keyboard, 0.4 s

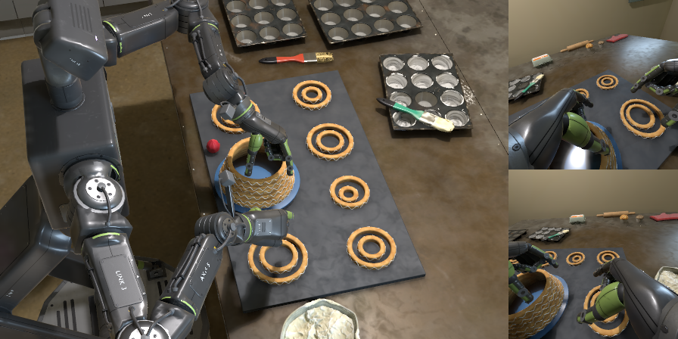R 33 1350 976, 1 77 64, 100 0 -1, 54, tips 15 -1 126, 15 94 127, 6 43 72, -10 40 64, -21 39 58. L 36 1351 1107, 3 88 -47, -100 4 1, 55, tips 15 2 126, 15 -92 127, 6 -44 73, -10 -40 65, -21 -39 58. Base. Camera 2288, 0 77 63, 100 0 0

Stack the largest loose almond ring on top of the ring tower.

R> d7 f42 s73 k2 e10 x3 middle 0 0 -3 ring 0 1 -2 little 0 1 -2 L> d26 f42 s74 i11 e10 x3 middle 0 0 -4 ring 0 0 -3 little 1 -1 -2
